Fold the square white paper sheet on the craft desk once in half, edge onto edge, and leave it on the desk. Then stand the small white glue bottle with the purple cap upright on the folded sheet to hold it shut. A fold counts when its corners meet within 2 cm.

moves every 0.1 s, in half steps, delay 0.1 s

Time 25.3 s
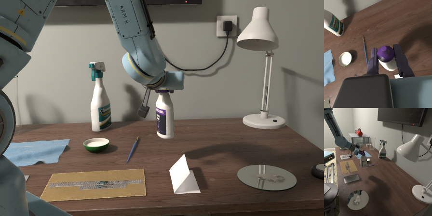C514 R499548482517550585598499481029e465451408

R535500396e528486452
R532500404
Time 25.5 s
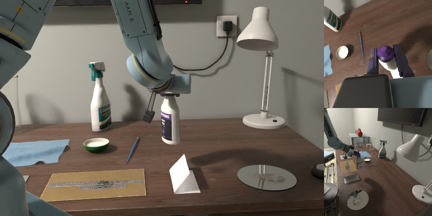C514 R503548471517550585598500480029e468449403

R524500430
R516500456
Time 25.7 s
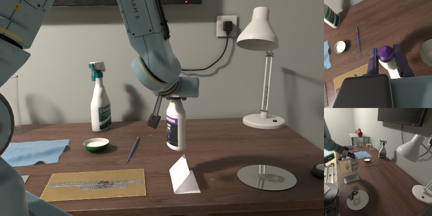C514 R507548458517550585598500480029e472447396

R508500480
hold
